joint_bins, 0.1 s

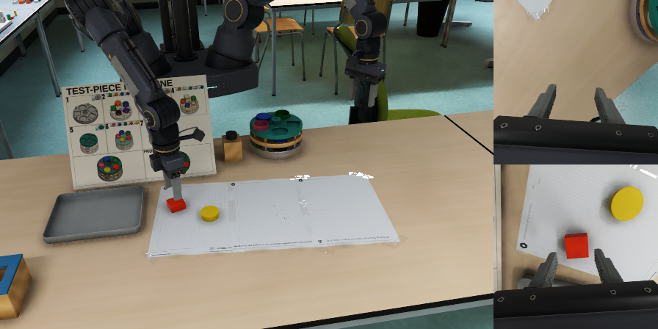R joints 0 68 8 77 -41 44 -69, 550 -111 61, 0 0 -100, 96 27 0, 55. L joints 41 31 3 95 -25 44 -82, 395 491 177, 0 0 -100, -86 -51 0, 58. Torso joints 580. Base. Camera 1516 -111 722, -83 17 -53, 22 97 -3

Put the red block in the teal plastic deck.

128 130 127 127 128 127 128 127 128 128 128 128 128 128 128 134 128 128 128 128
